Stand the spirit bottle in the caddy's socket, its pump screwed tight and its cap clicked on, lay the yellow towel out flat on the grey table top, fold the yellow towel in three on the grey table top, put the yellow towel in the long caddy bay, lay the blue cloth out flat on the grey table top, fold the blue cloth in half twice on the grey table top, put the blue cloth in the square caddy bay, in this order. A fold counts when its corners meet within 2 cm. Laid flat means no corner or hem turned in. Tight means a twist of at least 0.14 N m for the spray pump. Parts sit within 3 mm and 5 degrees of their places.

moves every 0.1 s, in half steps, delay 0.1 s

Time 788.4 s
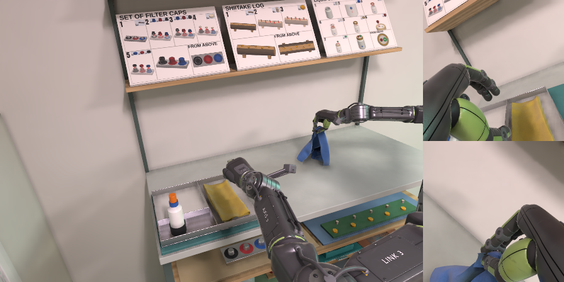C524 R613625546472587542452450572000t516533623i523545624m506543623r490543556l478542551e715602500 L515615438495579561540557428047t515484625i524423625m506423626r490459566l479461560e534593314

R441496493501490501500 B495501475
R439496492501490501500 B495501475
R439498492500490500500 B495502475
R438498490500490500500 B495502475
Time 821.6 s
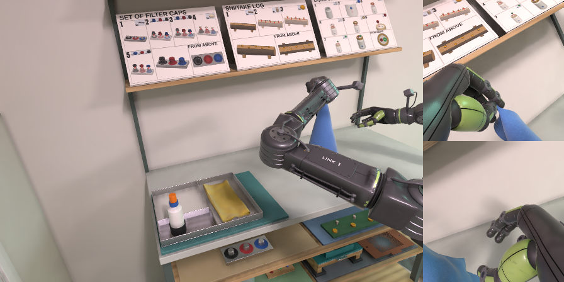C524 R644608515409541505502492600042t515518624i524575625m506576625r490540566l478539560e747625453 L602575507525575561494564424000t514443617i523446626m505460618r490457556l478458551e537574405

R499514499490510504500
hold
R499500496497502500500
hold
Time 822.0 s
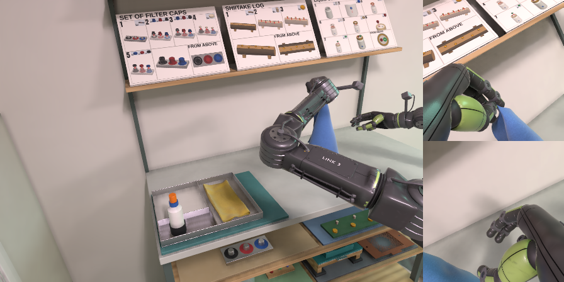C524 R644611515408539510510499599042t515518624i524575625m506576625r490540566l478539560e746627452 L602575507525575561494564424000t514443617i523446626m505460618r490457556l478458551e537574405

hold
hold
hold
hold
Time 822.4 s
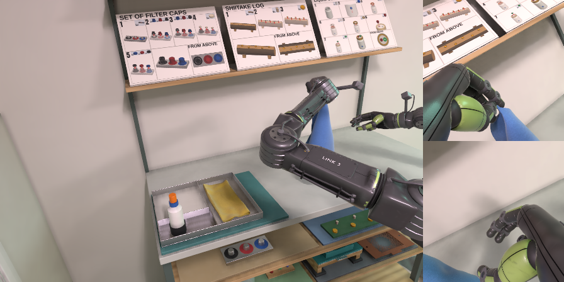C524 R644611515408539510511500599042t515518624i524575625m506576625r490540566l478539560e746627452 L602575507525575561494564424000t514443617i523446626m505460618r490457556l478458551e537574405

R494498497
hold
hold
hold
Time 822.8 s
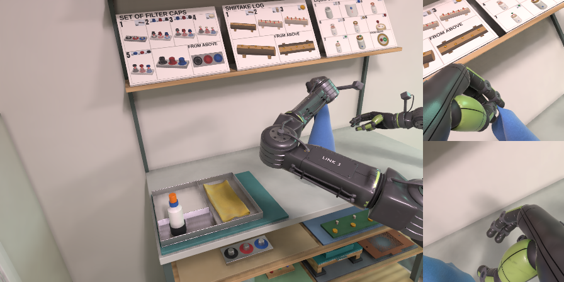C524 R644611515408539510510500599042t515518624i524575625m506576625r490540566l478539560e746627453 L602575507525575561494564424000t514443617i523446626m505460618r490457556l478458551e537574405

hold
hold
hold
hold
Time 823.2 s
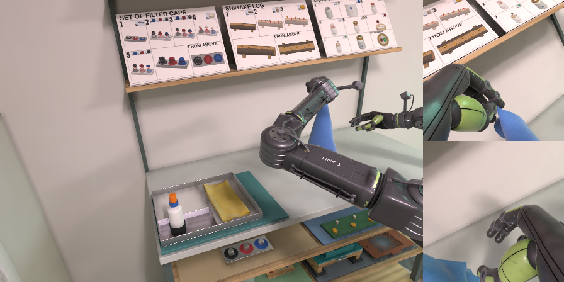C524 R644611515408539510511500599042t515518624i524575625m506576625r490540566l478539560e746627453 L602575507525575561494564424000t514443617i523446626m505460618r490457556l478458551e537574405

hold
hold
hold
hold
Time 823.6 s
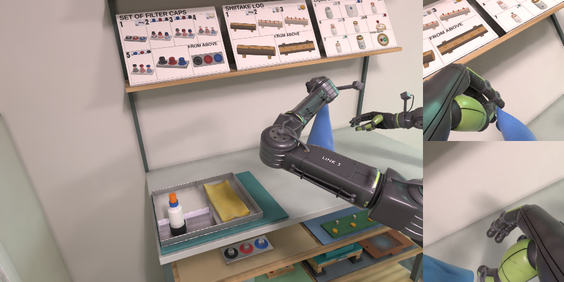C524 R644611515408539510511500599042t515518624i524575625m506576625r490540566l478539560e746627453 L602575507525575561494564424000t514443617i523446626m505460618r490457556l478458551e537574405

hold
hold
hold
hold
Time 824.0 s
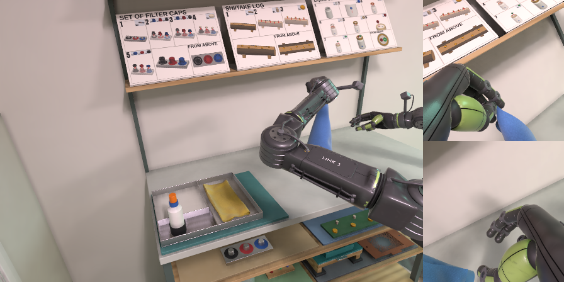C524 R644611515408539510511500599042t515518624i524575625m506576625r490540566l478539560e746627453 L602575507525575561494564424000t514443617i523446626m505460618r490457556l478458551e537574405

hold
hold
hold
hold
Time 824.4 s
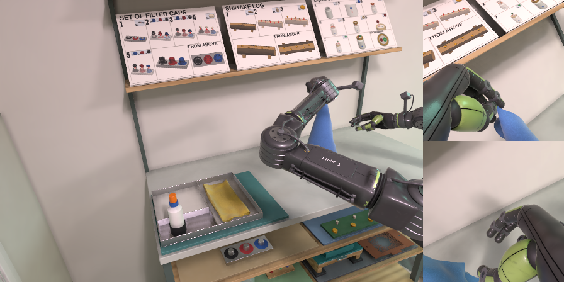C524 R644611515408539510511500599042t515518624i524575625m506576625r490540566l478539560e746627453 L602575507525575561494564424000t514443617i523446626m505460618r490457556l478458551e537574405

hold
hold
hold
hold
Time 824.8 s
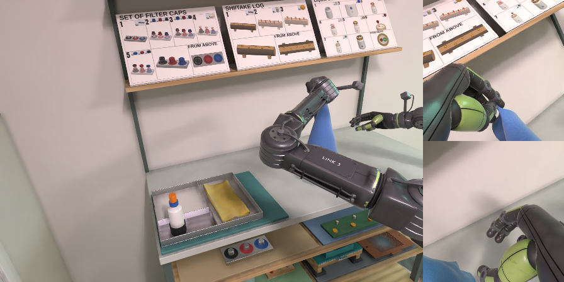C524 R644611515408539510511500599042t515518624i524575625m506576625r490540566l478539560e746627453 L602575507525575561494564424000t514443617i523446626m505460618r490457556l478458551e537574405

hold
hold
hold
hold
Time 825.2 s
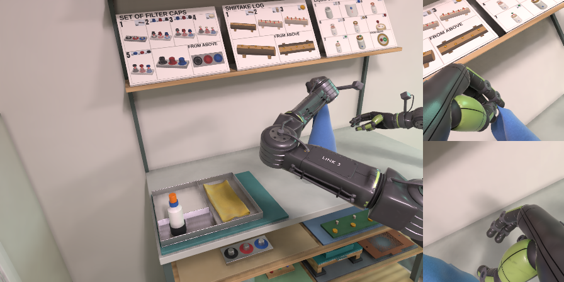C524 R644611515408539510511500599042t515518624i524575625m506576625r490540566l478539560e746627453 L602575507525575561494564424000t514443617i523446626m505460618r490457556l478458551e537574405

hold
hold
hold
hold
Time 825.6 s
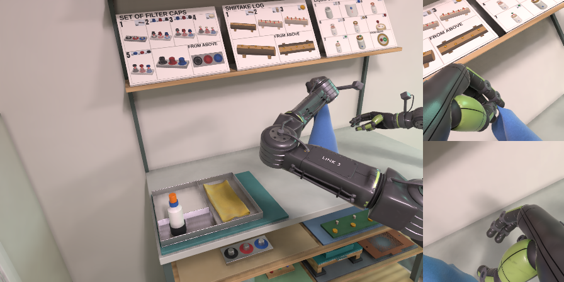C524 R644611515408539510511500599042t515518624i524575625m506576625r490540566l478539560e746627453 L602575507525575561494564424000t514443617i523446626m505460618r490457556l478458551e537574405

hold
hold
hold
hold
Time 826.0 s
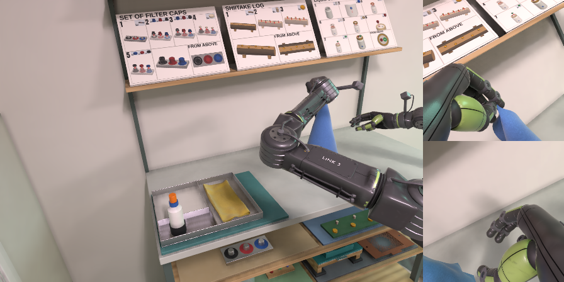C524 R644611515408539510511500599042t515518624i524575625m506576625r490540566l478539560e746627453 L602575507525575561494564424000t514443617i523446626m505460618r490457556l478458551e537574405

hold
hold
hold
hold
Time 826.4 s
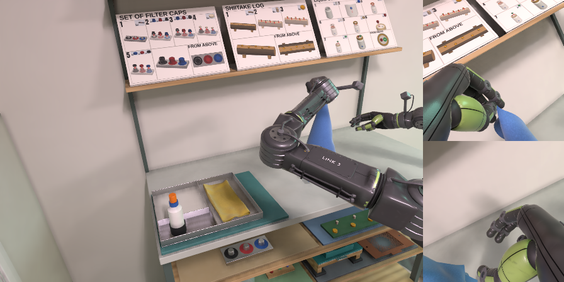C524 R644611515408539510511500599042t515518624i524575625m506576625r490540566l478539560e746627453 L602575507525575561494564424000t514443617i523446626m505460618r490457556l478458551e537574405

hold
hold
hold
hold
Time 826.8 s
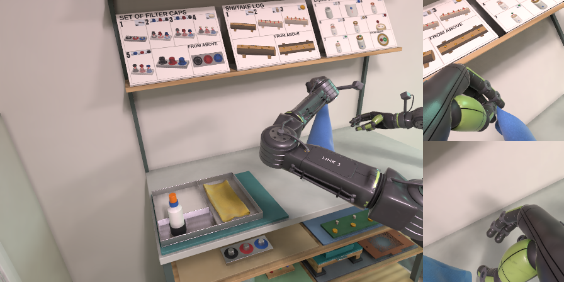C524 R644611515408539510511500599042t515518624i524575625m506576625r490540566l478539560e746627453 L602575507525575561494564424000t514443617i523446626m505460618r490457556l478458551e537574405

hold
hold
hold
hold
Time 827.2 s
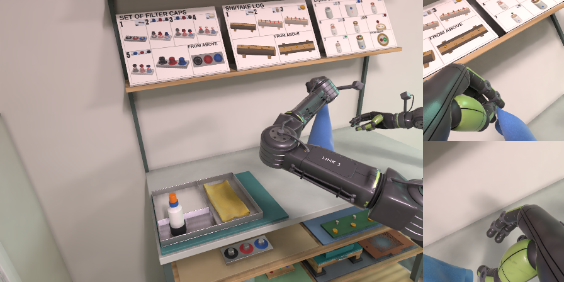C524 R644611515408539510511500599042t515518624i524575625m506576625r490540566l478539560e746627453 L602575507525575561494564424000t514443617i523446626m505460618r490457556l478458551e537574405

hold
hold
hold
hold
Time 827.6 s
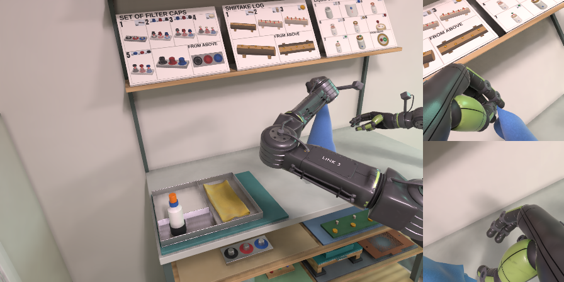C524 R644611515408539510511500599042t515518624i524575625m506576625r490540566l478539560e746627453 L602575507525575561494564424000t514443617i523446626m505460618r490457556l478458551e537574405

hold
hold
hold
hold
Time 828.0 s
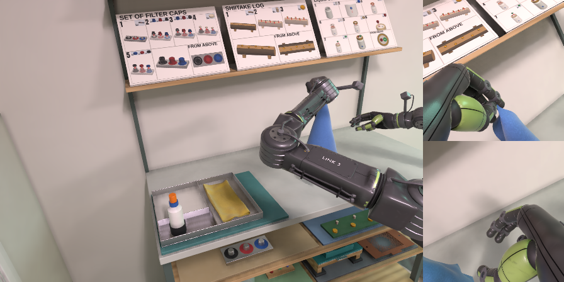C524 R644611515408539510511500599042t515518624i524575625m506576625r490540566l478539560e746627453 L602575507525575561494564424000t514443617i523446626m505460618r490457556l478458551e537574405

hold
hold
hold
hold
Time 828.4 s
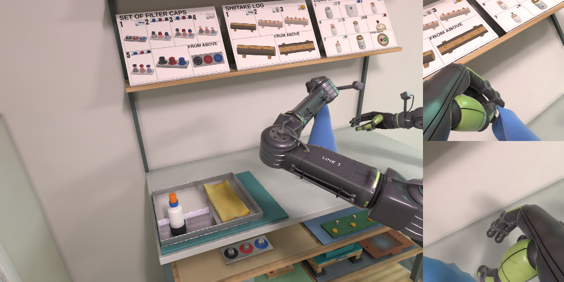C524 R644611515408539510511500599042t515518624i524575625m506576625r490540566l478539560e746627453 L602575507525575561494564424000t514443617i523446626m505460618r490457556l478458551e537574405

hold
hold
hold
hold
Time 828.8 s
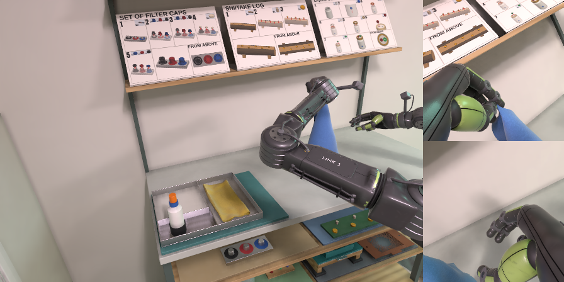C524 R644611515408539510511500599042t515518624i524575625m506576625r490540566l478539560e746627453 L602575507525575561494564424000t514443617i523446626m505460618r490457556l478458551e537574405

hold
hold
hold
hold
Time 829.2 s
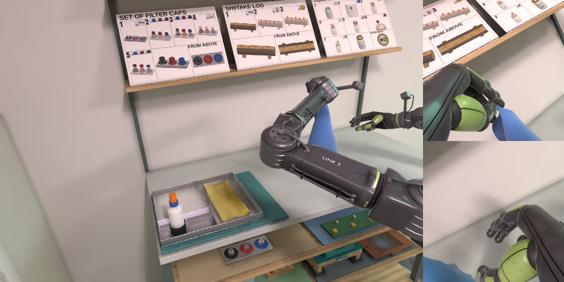C524 R644611515408539510511500599042t515518624i524575625m506576625r490540566l478539560e746627453 L602575507525575561494564424000t514443617i523446626m505460618r490457556l478458551e537574405

hold
hold
hold
hold
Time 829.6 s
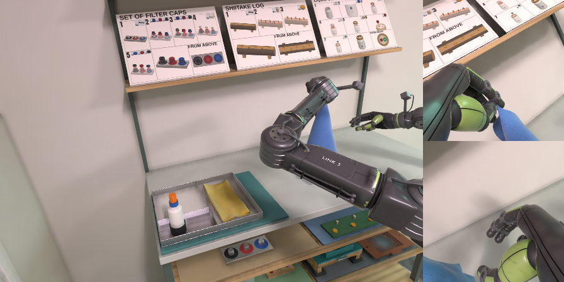C524 R644611515408539510511500599042t515518624i524575625m506576625r490540566l478539560e746627453 L602575507525575561494564424000t514443617i523446626m505460618r490457556l478458551e537574405

hold
hold
hold
hold
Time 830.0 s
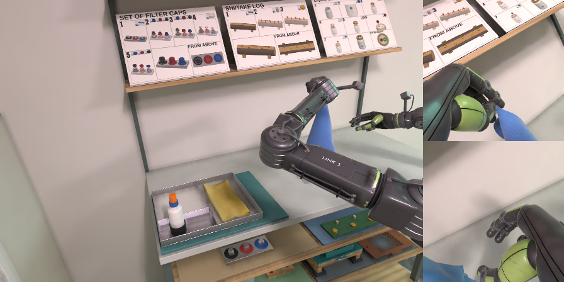C524 R644611515408539510511500599042t515518624i524575625m506576625r490540566l478539560e746627453 L602575507525575561494564424000t514443617i523446626m505460618r490457556l478458551e537574405

hold
hold
hold
hold
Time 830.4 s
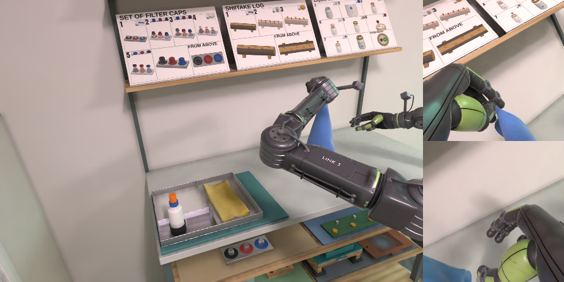C524 R644611515408539510511500599042t515518624i524575625m506576625r490540566l478539560e746627453 L602575507525575561494564424000t514443617i523446626m505460618r490457556l478458551e537574405

hold
hold
hold
hold
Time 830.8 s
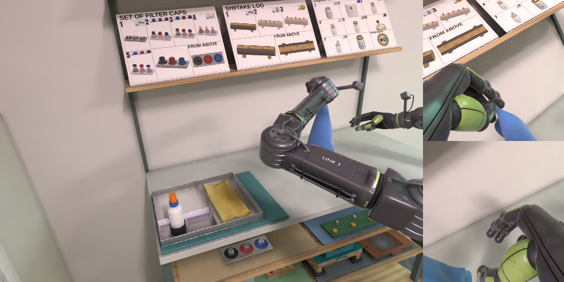C524 R644611515408539510511500599042t515518624i524575625m506576625r490540566l478539560e746627453 L602575507525575561494564424000t514443617i523446626m505460618r490457556l478458551e537574405

hold
hold
hold
hold
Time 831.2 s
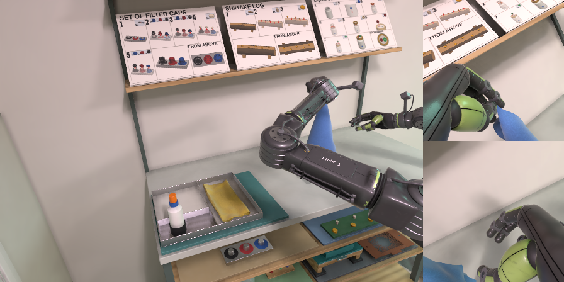C524 R644611515408539510511500599042t515518624i524575625m506576625r490540566l478539560e746627453 L602575507525575561494564424000t514443617i523446626m505460618r490457556l478458551e537574405

hold
hold
hold
hold
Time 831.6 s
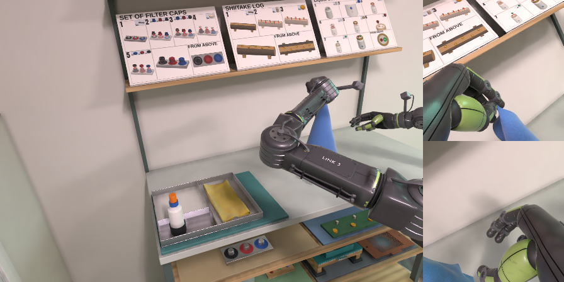C524 R644611515408539510511500599042t515518624i524575625m506576625r490540566l478539560e746627453 L602575507525575561494564424000t514443617i523446626m505460618r490457556l478458551e537574405

hold
hold
hold
hold
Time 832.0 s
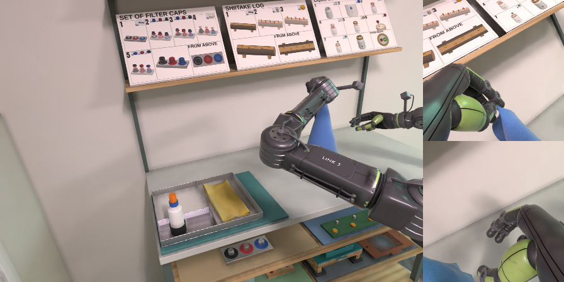C524 R644611515408539510511500599042t515518624i524575625m506576625r490540566l478539560e746627453 L602575507525575561494564424000t514443617i523446626m505460618r490457556l478458551e537574405

hold
hold
hold
hold
hold
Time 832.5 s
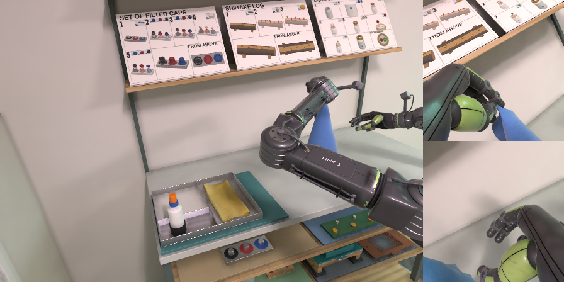C524 R644611515408539510511500599042t515518624i524575625m506576625r490540566l478539560e746627453 L602575507525575561494564424000t514443617i523446626m505460618r490457556l478458551e537574405

R501500496501498501500 L500496494500502500500
R503502494501494501500 L500496492500508500500
R503504494501492501500 L499496487500512500500
R502508493499492501500 L499496484500516500500
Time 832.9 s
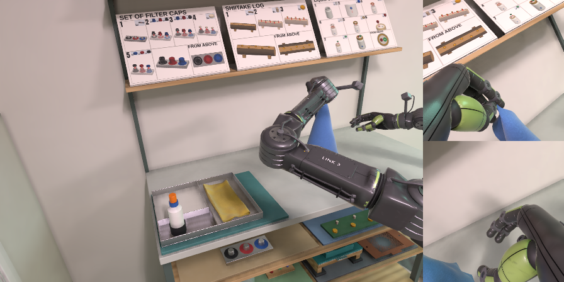C524 R644612514408538508509499600042t515518624i524575625m506576625r490540566l478539560e747627452 L602575507526575561492564424000t514443617i523446626m505460618r490457556l478458551e537574404

R502510490499490501500 L500496483500520500500
R503510489500488503500 L500496483500522500500
R504512490500488503500 L500496483500522500500
R503512492500488503500 L500496483501520499500
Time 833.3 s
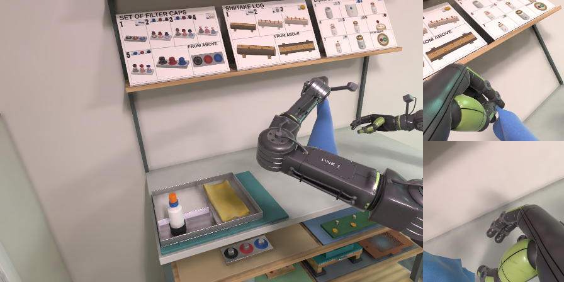C524 R644614513407537501501500600042t515518624i524575625m506576625r490540566l478539560e749626450 L603574503534575556481564426000t514443618i523446626m505461618r490457556l478458551e535574401

R503510492500488503500 L502496484500522497500
R503510489500488503500 L502496484499522499500
R499496499500502500500 L501498496500500500500
R497490503
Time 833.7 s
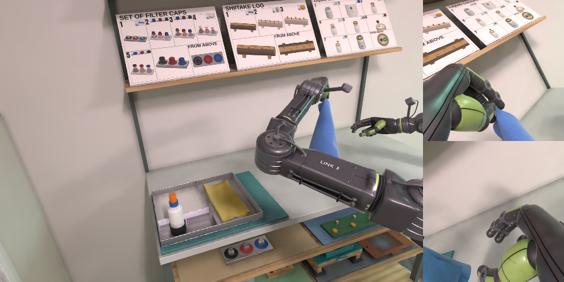C524 R645617511407535493492500600042t515518624i524575625m506576625r490540566l478539560e752625449 L603574502540575553475565428000t514444618i523447625m505461618r490457556l478458551e533575400

hold
hold
hold
hold
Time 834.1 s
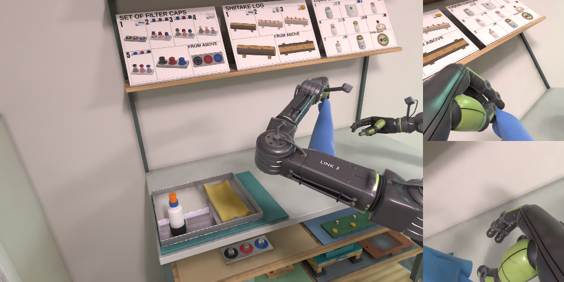C524 R645616512407536495495500600042t515518624i524575625m506576625r490540566l478539560e751626449 L603574501540575553475565428000t514444618i523447625m505461618r490457556l478458551e533575400

hold
hold
hold
hold
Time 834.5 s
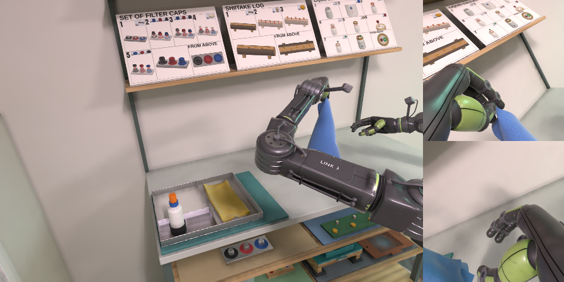C524 R645616512407536495495500600042t515518624i524575625m506576625r490540566l478539560e751626449 L603574501540575553475565428000t514444618i523447625m505461618r490457556l478458551e533575400

hold
hold
hold
hold
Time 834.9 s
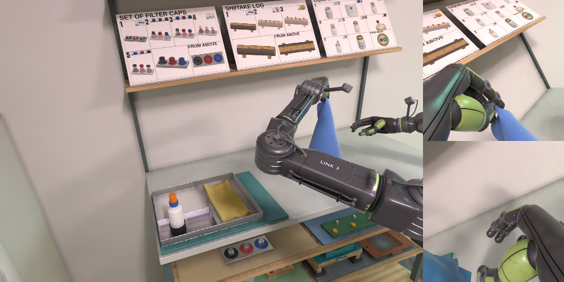C524 R645616512407536495495500600042t515518624i524575625m506576625r490540566l478539560e751626449 L603574501540575553475565428000t514444618i523447625m505461618r490457556l478458551e533575400

hold
hold
hold
hold
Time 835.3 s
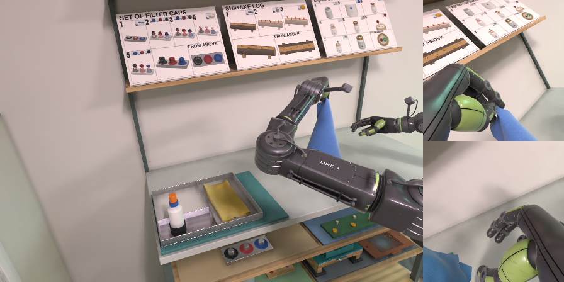C524 R645616512407536495495500600042t515518624i524575625m506576625r490540566l478539560e751626449 L603574501540575553475565428000t514444618i523447625m505461618r490457556l478458551e533575400

hold
hold
hold
hold
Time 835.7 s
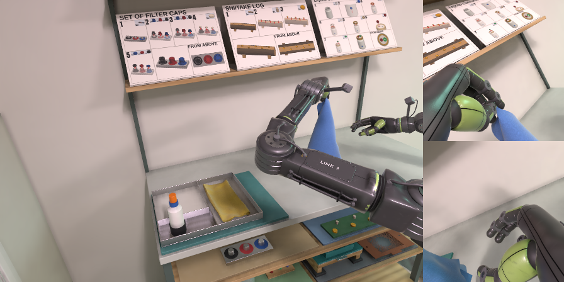C524 R645616512407536495495500600042t515518624i524575625m506576625r490540566l478539560e751626449 L603574501540575553475565428000t514444618i523447625m505461618r490457556l478458551e533575400

hold
hold
hold
hold
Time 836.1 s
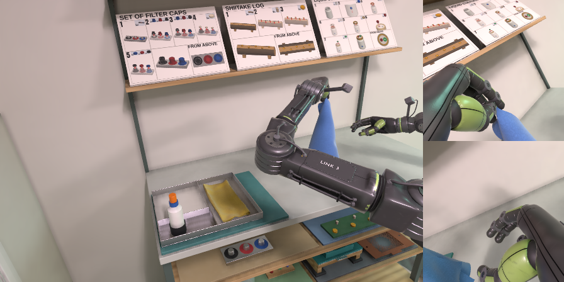C524 R645616512407536495495500600042t515518624i524575625m506576625r490540566l478539560e751626449 L603574501540575553475565428000t514444618i523447625m505461618r490457556l478458551e533575400

hold
hold
hold
hold
